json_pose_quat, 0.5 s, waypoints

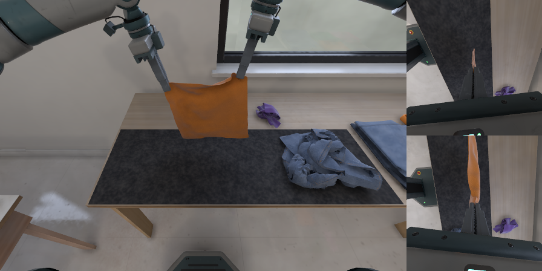R 628 -118 386, 2 15 -99, 97 -22 -2, 2. L 635 124 334, -1 -24 -97, 100 -1 -1, 2. Base. Head 0 49. Camera 135 0 657, 66 0 -76, 0 -100 0
{"right": {"position": [0.628, -0.118, 0.386], "rotation": [0.053, -0.781, -0.620, -0.055], "gripper": 0.002}, "left": {"position": [0.635, 0.124, 0.334], "rotation": [0.082, 0.704, 0.700, -0.087], "gripper": 0.002}, "base": [0.000, 0.000, 0.000], "head": [0.000, 0.851]}

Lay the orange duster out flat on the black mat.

{"right": {"position": [0.646, -0.112, 0.362], "rotation": [0.060, -0.703, -0.706, -0.063], "gripper": 0.000}, "left": {"position": [0.646, 0.136, 0.362], "rotation": [0.017, 0.705, 0.709, -0.021], "gripper": 0.000}}
